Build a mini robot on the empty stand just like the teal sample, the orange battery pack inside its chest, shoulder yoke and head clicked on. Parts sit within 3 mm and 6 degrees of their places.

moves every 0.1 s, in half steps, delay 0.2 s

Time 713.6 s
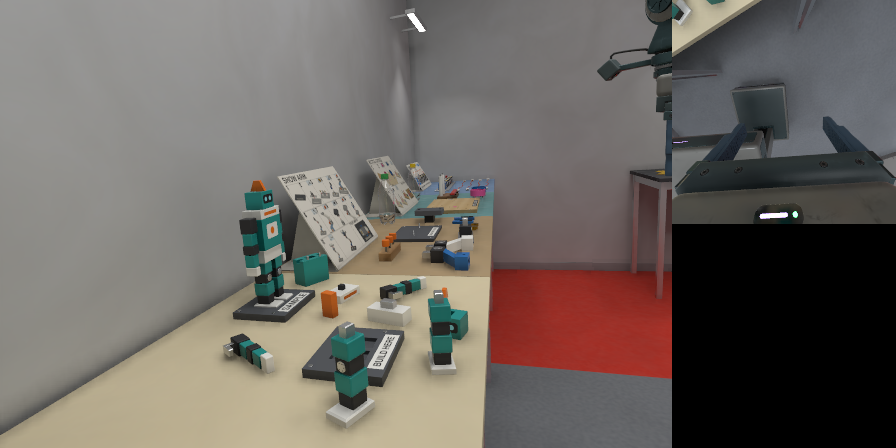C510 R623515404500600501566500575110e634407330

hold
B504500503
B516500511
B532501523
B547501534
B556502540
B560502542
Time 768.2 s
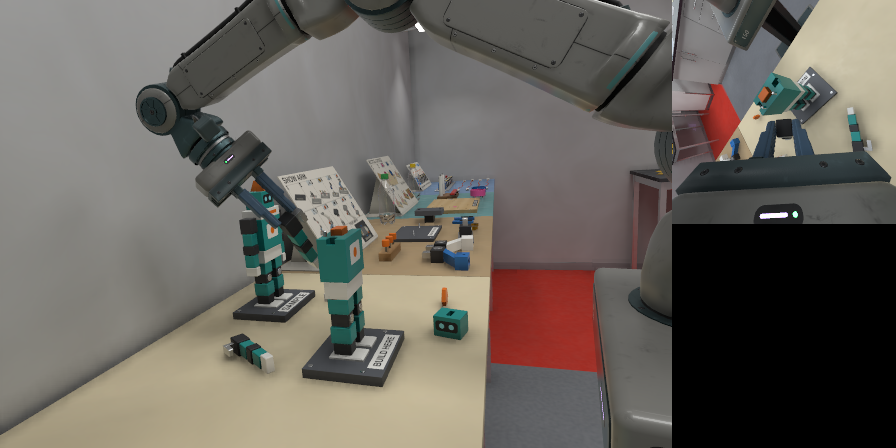C510 R478517406563577495433551446023e522450380

R524462429441456513500
R568488453444458514500
R588510478455466513500
R583524495467474511500
R562534506481486508500e550474530
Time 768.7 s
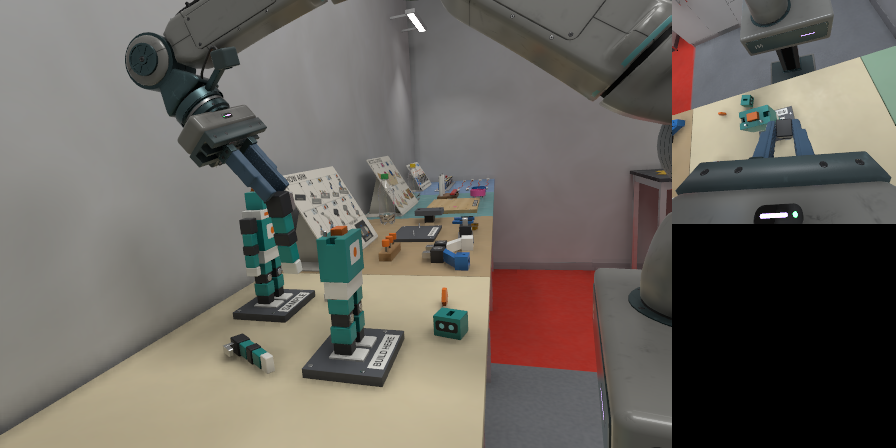C510 R486510391559579481458510410023e534437382

R539536513491494505500e532494535
R519526515e516506530
R506516508e506506520
R502506504e501504511
R501504502
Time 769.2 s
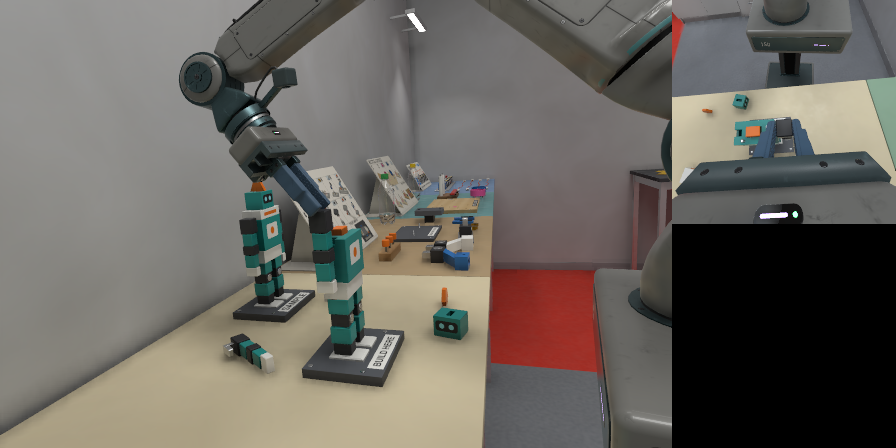C510 R495517393557579478464500407023e541435388

hold
hold
hold
R505506504
R507512505497500499500
R506514503
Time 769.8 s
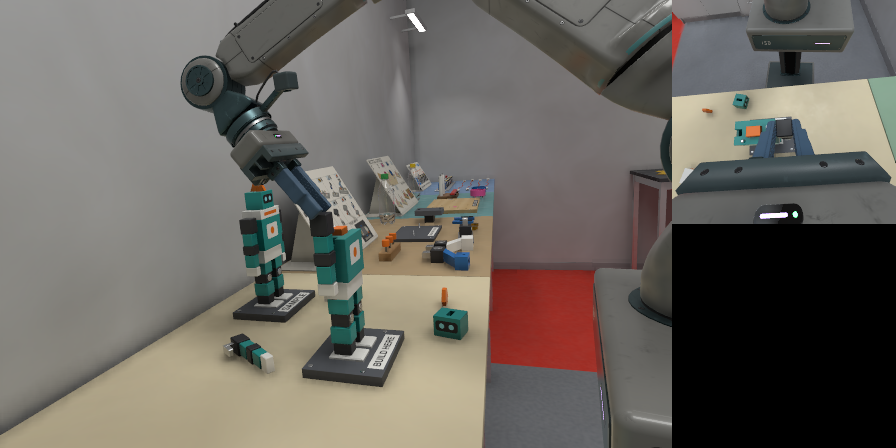C510 R496517393557579478464500407023e541435389

R503512501
R500510500
R500510500e501506511
Re503506510
hold
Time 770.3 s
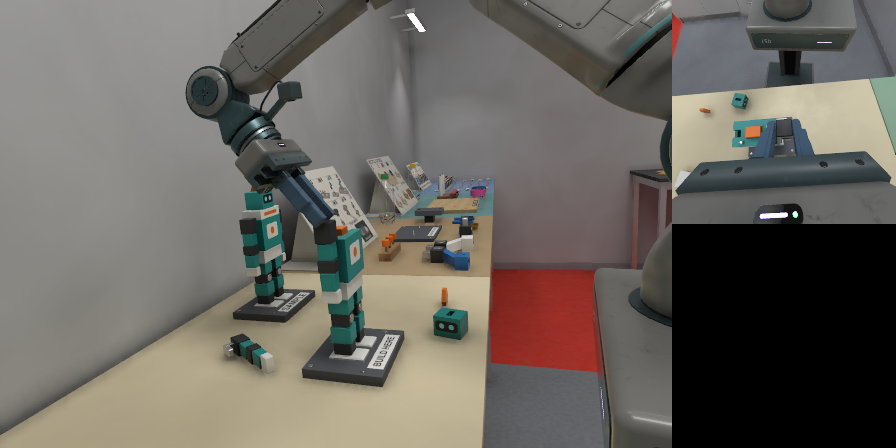C510 R496521394558579477464499407023e541436391

hold
hold
R500510500
R500518500
R500524500
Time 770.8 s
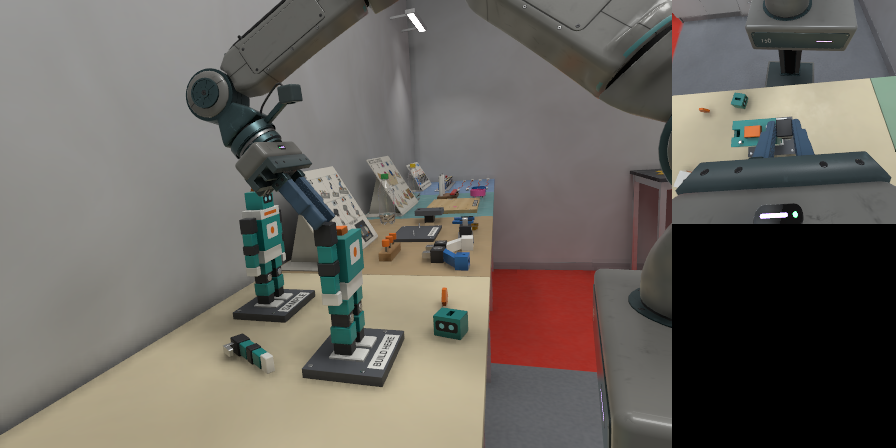C510 R496521394557579477464499407023e541437392

R500522500e499510514
R500518500e501512520
R501510502e504508516
R500504500e502504508
Re502502504
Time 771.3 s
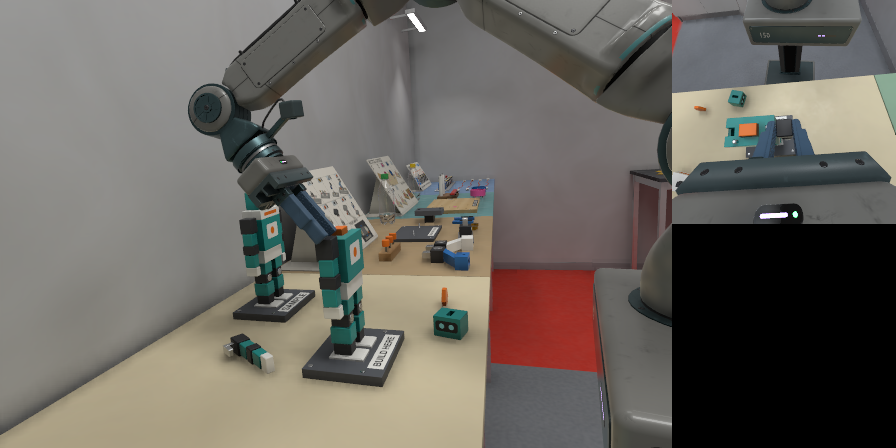C510 R496526394558579477464499407023e540439395

hold
hold
R500504500500500500519
hold
hold
hold
